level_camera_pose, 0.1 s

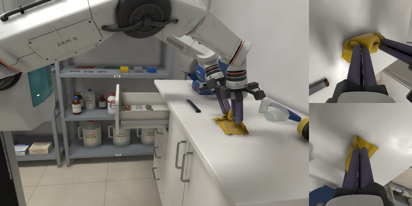R 317 290 674, 22 97 4, -25 10 -96, 9. L 310 290 765, 33 82 -48, 18 -55 -82, 9. Camera 522, 2 34 94, 100 -5 0
R579572418522597504475510404009 L577572441533582452518445418009

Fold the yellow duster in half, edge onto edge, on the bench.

R579573418522597504475510404004 L578573441533582452518445418004
